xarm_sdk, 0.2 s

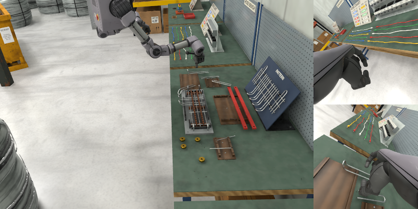R 578 -219 87, 0 1 -100, 58 82 1, 22, tips 15 21 109, 23 72 110, 5 43 74, -11 40 66, -27 38 59. L 420 440 192, 0 0 -100, -86 -50 0, 2, tips 15 -34 108, 22 -59 109, 5 -43 74, -11 -40 66, -27 -38 60. Base. Camera -425 -1900 955, 30 80 -52, 92 -40 -7
right.set_servo_cartesian([577.8, -219.4, 87.4, 179.4, -0.4, 144.6])
right.set_gripper_position(194)
right.move_thumb(15.1, 20.7, 108.8)
right.move_index(23.2, 72.2, 110.0)
right.move_middle(5.0, 43.1, 73.8)
right.move_ring(-11.3, 40.3, 66.0)
right.move_little(-27.1, 37.8, 59.1)
left.set_servo_cartesian([420.2, 439.7, 192.3, 180.0, 0.1, -59.8])
left.set_gripper_position(15)
left.move_thumb(15.1, -34.3, 108.0)
left.move_index(21.9, -58.8, 109.2)
left.move_middle(5.0, -43.2, 74.0)
left.move_ring(-11.3, -40.1, 65.7)
left.move_little(-27.0, -37.6, 59.5)
base.move(0.0, 0.0, 0.0)

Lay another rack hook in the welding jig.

right.set_servo_cartesian([596.6, -192.5, 77.4, 179.3, 0.2, 144.6])
right.move_thumb(15.1, 20.6, 108.8)
right.move_index(22.9, 72.2, 109.9)
right.move_middle(5.0, 43.2, 73.9)
right.move_ring(-11.5, 40.3, 65.3)
right.move_little(-27.4, 37.8, 58.6)
left.set_servo_cartesian([419.8, 439.4, 192.1, 179.9, -0.1, -59.8])
left.set_gripper_position(16)
left.move_thumb(15.2, -33.5, 108.0)
left.move_index(21.6, -58.9, 109.1)
left.move_middle(5.0, -43.3, 73.6)
left.move_ring(-11.5, -40.5, 65.3)
left.move_little(-27.0, -37.5, 59.6)
base.move(0.0, -0.1, 0.0)
